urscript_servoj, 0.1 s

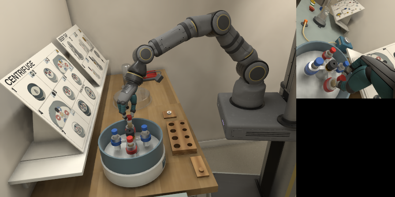R joints -9 33 26 77 7 38 -36, 532 313 171, 3 3 -100, 54 84 4, 7, tips 14 25 105, 13 51 106, 6 38 52. Torso joints 529. Base. Camera 339 905 563, 17 -87 -47, -99 -15 -9
servoj([-0.1512, 0.5812, 0.4564, 1.3375, 0.1305, 0.6656, -0.6199])
rq_move(232)
set_thumb([0.014, 0.025, 0.105])
set_index([0.013, 0.051, 0.106])
set_middle([0.006, 0.038, 0.052])
set_torso([0.529])
set_base([0.000, 0.000, 0.0000])

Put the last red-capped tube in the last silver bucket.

servoj([-0.1488, 0.5876, 0.4578, 1.3506, 0.1314, 0.6473, -0.6264])
rq_move(255)
set_thumb([0.015, 0.036, 0.102])
set_index([0.015, 0.040, 0.103])
